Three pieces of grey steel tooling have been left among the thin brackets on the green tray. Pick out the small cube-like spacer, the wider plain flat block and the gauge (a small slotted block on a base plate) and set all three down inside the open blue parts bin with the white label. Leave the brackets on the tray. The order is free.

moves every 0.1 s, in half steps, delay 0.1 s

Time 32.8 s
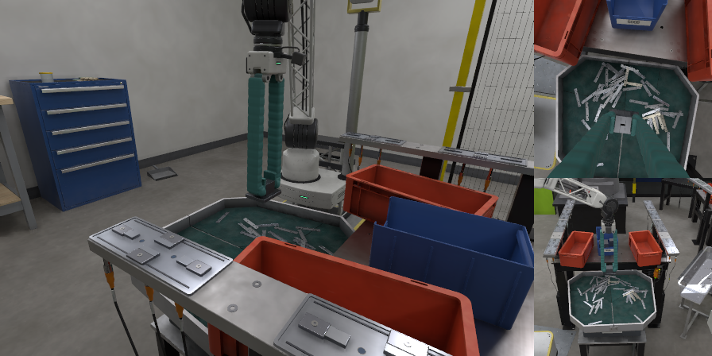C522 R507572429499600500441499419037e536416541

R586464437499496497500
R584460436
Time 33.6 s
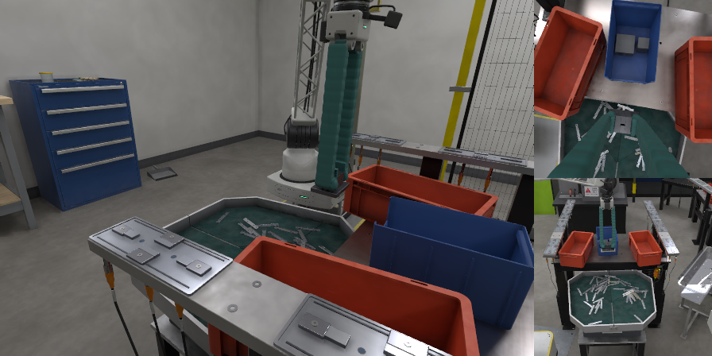C522 R544557403499600501445500417037e550424523

R589488429497498497500
R585494433
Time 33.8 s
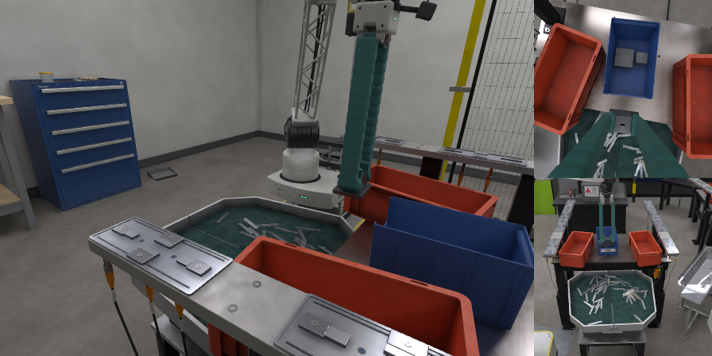C522 R554555396499600501445500417037e554428517

R583498440
R578504447
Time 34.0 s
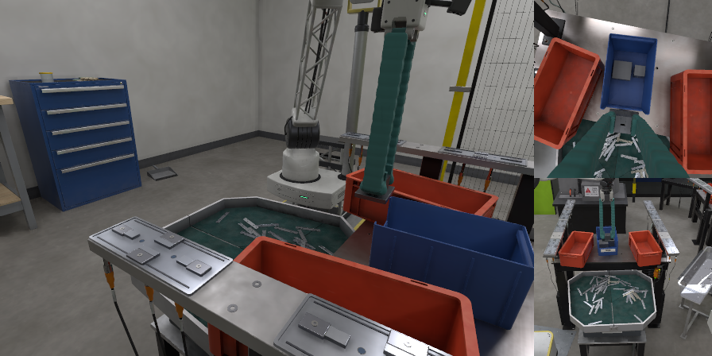C522 R563555389499600500445500416037e558432512

R561502460
R540502472
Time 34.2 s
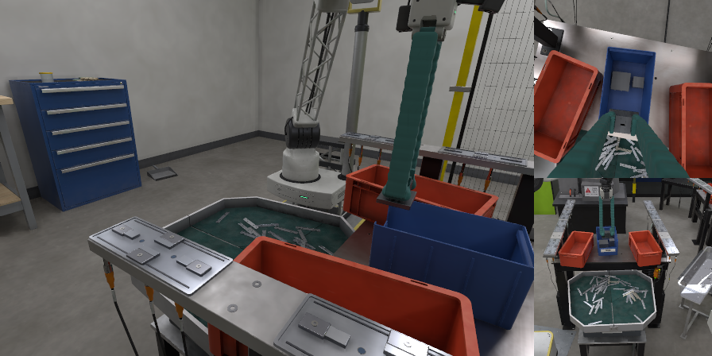C522 R571555384499600500445500416037e562435507

R521500484
hold
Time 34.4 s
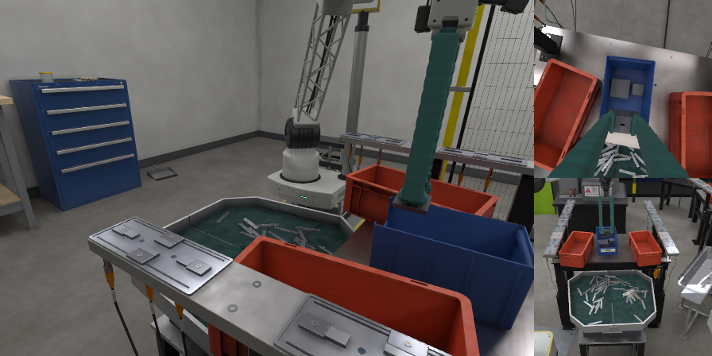C522 R575556382500600500445500416037e562436506

hold
hold
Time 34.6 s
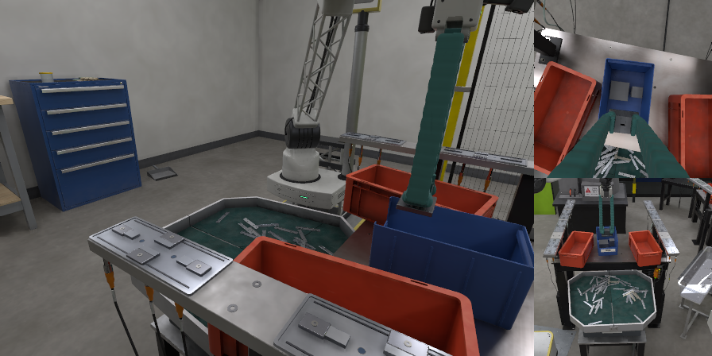C522 R575556382500600500445500416037e562436506

R501518498
R502544494
